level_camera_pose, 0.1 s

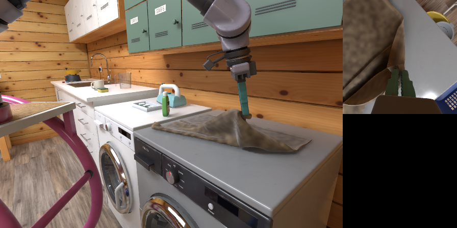R 213 142 544, 21 98 2, -17 6 -98, 4. Camera 284, -1 26 97, 100 3 0
R553535386521598502483506402004

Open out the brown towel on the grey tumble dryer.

R549541374511599501483503402005
